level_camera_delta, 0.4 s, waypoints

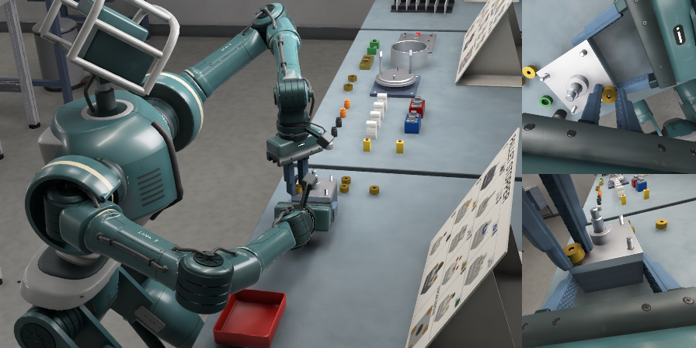R 46 917 1609, 22 29 93, 97 0 -23, 84. L 16 871 1616, 0 100 0, -83 0 -56, 20. Base. Camera 943, -3 46 89, 100 7 0

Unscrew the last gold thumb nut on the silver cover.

R499500500500500500490 L500500500500418500480 B500500500
